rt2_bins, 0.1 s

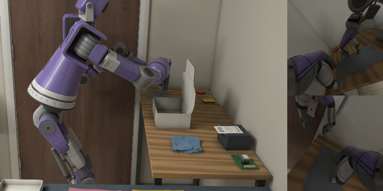R 533 134 57, 2 2 -100, 42 91 2, 42, tips 15 18 124, 21 75 125, 4 75 125, -13 75 122. L 433 234 115, 20 0 -98, -98 0 -20, 42, tips 15 -19 125, 21 -75 126, 4 -75 125, -13 -76 121. Base. Camera -145 -1826 748, 26 91 -33, 96 -26 6

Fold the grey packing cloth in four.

0 127 131 126 126 129 139 144 128 128 128 128 128 128 128 128 128 128 128 128 126 128 128 128 128 128 145 128 128 128 128 128 128 128 128 128 128 128 128 128 128 128
